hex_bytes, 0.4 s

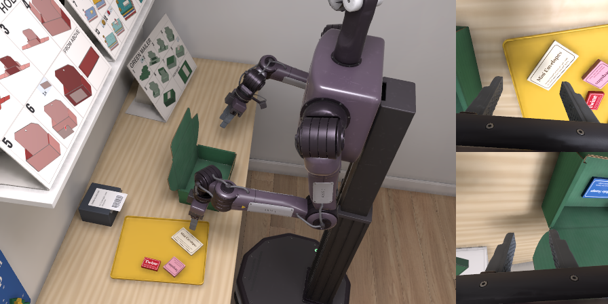R 41 1194 1279, -51 85 -16, 4 -16 -99, 44. L -41 1240 863, -16 99 3, -28 -2 -96, 76. Base. Camera 1349, 4 73 68, 100 -5 0

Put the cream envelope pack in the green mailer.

80080080080080080099986E9CE80F7F97E9B9E441800800800
